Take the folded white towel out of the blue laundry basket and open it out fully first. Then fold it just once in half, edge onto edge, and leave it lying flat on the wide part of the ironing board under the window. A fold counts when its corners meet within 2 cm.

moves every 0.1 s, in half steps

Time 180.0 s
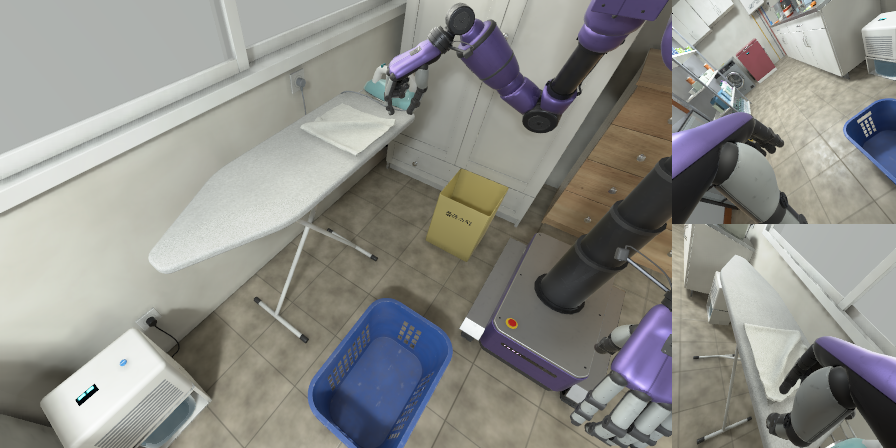C548 R562655541498600501400499494025t526546718i526618720m511575627r482571614l463569603e691651525 L646696304500600500562500578168t526518716i537318718m507317719r478316713l451319680e789649333

R449438525499492490500e398460610
R431446532499490490500e391444625
R422450537501488489500e379444601
R413450538501488491500
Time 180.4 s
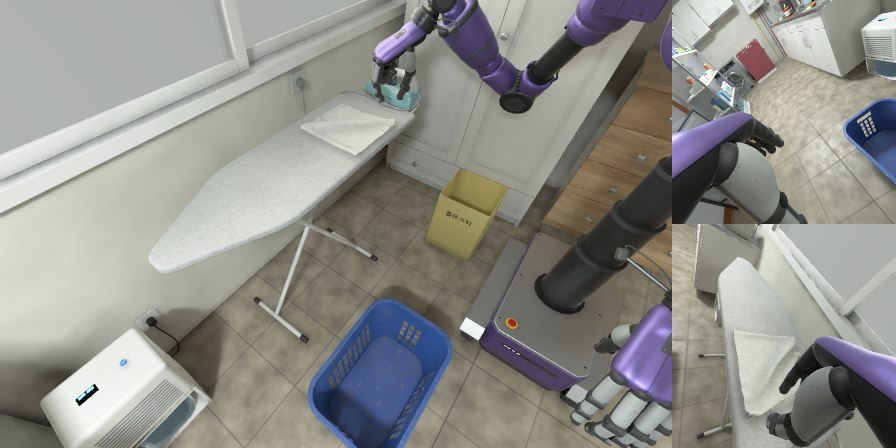C548 R549644547506600501401506487025t526546718i526618720m511576630r483570616l463568604e671641547 L646696304500600500562500578168t526519716i537318718m507317719r478316713l451319680e789649333

R407448538502488493500
R403454539502488493500
R402462542505486494500
R398470541505484496500
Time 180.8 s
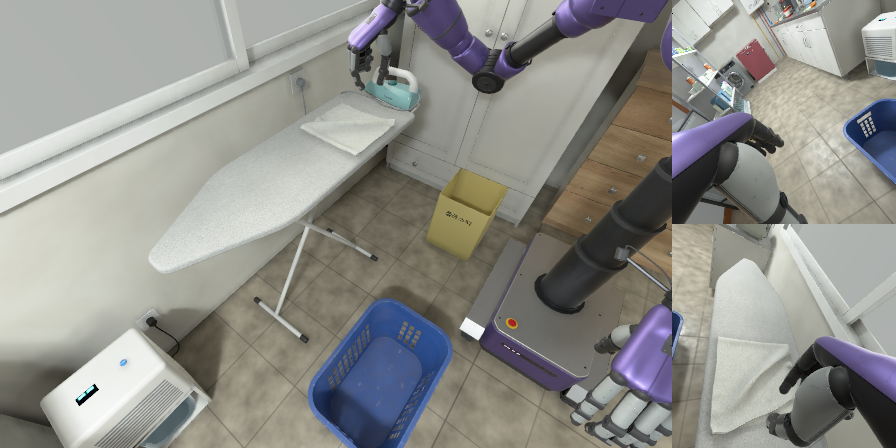C548 R529634554515599502404515476025t526546718i526618720m511576630r483570615l463568604e645627560 L646696304500600500562500578168t526519716i537318718m507317719r478316713l451319680e789649333

R395474540506484498500
R394478538506484498500
R395478540508482499500i500499500m499500500
R395478540508482499500
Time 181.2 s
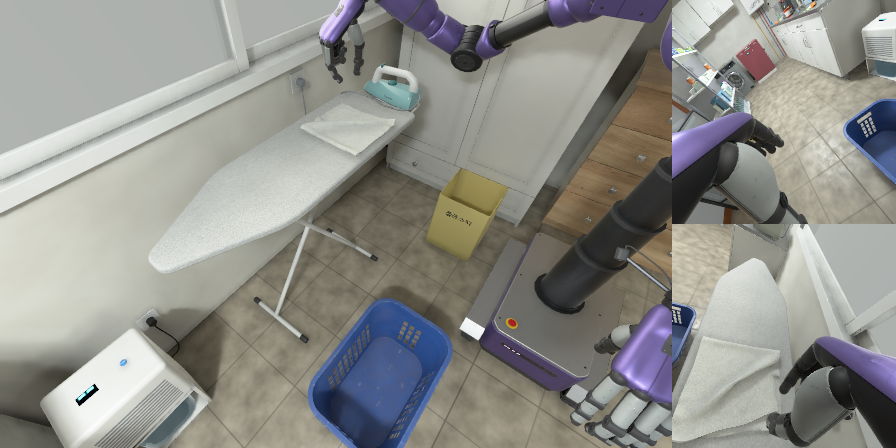C548 R507630562523597506410523463025t526546718i527618720m511576630r483570616l463568604e622609567 L646696304500600500562500578168t526518716i537318718m507317719r478316713l451319680e789649333

R403478537509486501500
R440486523506492506500
R478494511i501500500m499500500
hold
